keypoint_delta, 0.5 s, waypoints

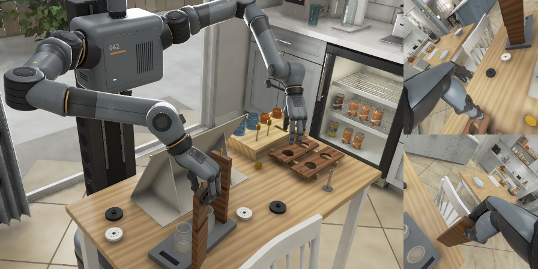R 27 641 796, 0 100 0, 92 0 -38, 10, tips 17 30 124, 24 57 125, 6 57 124, -13 57 121. L 342 726 1256, 0 100 0, -14 0 99, 84, tips 16 4 124, 28 -96 125, 6 -97 124, -13 -40 66. Base. Camera 937, 2 51 86, 100 -3 0

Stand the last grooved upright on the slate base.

R453498500511500486494500518t504531487i498480491m500493497r500495498 L500500501t500500500i500500500m500501500r500500500 B500500500
